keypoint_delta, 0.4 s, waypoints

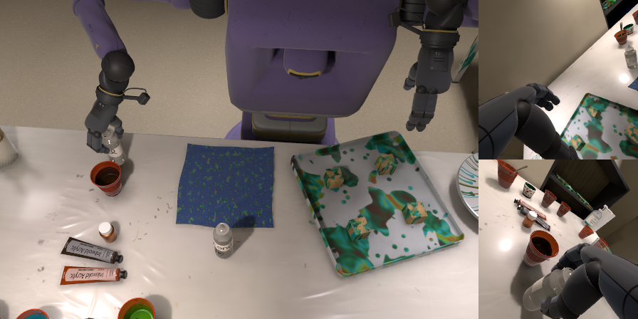R -326 864 639, 0 100 0, -62 -1 -78, 35, tips 17 11 106, 26 61 107, 7 61 107. L 340 628 557, 0 100 0, 7 0 100, 83, tips 17 11 104, 26 -92 107, 7 -92 107. Camera 949, 0 83 56, 100 0 0

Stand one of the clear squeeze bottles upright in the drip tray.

R507454497490500489509500512t500510499i500492498m500496499 L500500500500500500500500500
